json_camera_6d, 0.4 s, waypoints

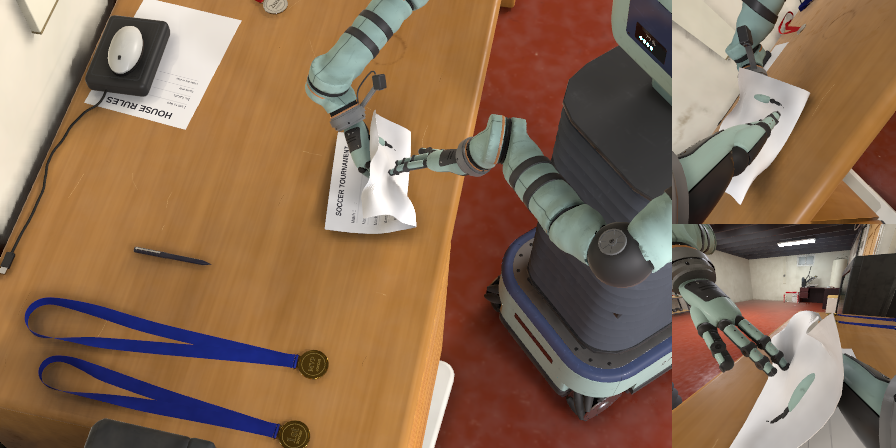R 104 -91 1756, 73 46 50, -21 85 -48, 52, tips 11 -5 104, 13 83 105, 5 36 62. L 186 -67 1719, 5 55 83, 95 24 -22, 26, tips 47 -87 63, 23 -122 80, 4 -129 85. Camera 2253, -6 -49 -87
{"right": {"position": [0.104, -0.091, 1.756], "rotation": [0.652, -0.242, -0.719, -0.211, 0.852, -0.479], "gripper": 0.052, "thumb": [0.011, -0.005, 0.104], "index": [0.013, 0.083, 0.105], "middle": [0.005, 0.036, 0.062]}, "left": {"position": [0.186, -0.067, 1.719], "rotation": [0.323, -0.796, 0.512, 0.945, 0.243, -0.219], "gripper": 0.026, "thumb": [0.047, -0.087, 0.063], "index": [0.023, -0.122, 0.080], "middle": [0.004, -0.129, 0.085]}}

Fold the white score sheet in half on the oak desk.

{"right": {"position": [0.071, -0.133, 1.774], "rotation": [0.708, -0.205, -0.676, -0.209, 0.853, -0.478], "gripper": 0.051, "thumb": [0.012, -0.004, 0.104], "index": [0.013, 0.083, 0.105], "middle": [0.005, 0.036, 0.062]}, "left": {"position": [0.182, -0.064, 1.721], "rotation": [0.320, -0.727, 0.607, 0.947, 0.225, -0.229], "gripper": 0.026, "thumb": [0.047, -0.087, 0.062], "index": [0.023, -0.121, 0.080], "middle": [0.004, -0.128, 0.086]}}
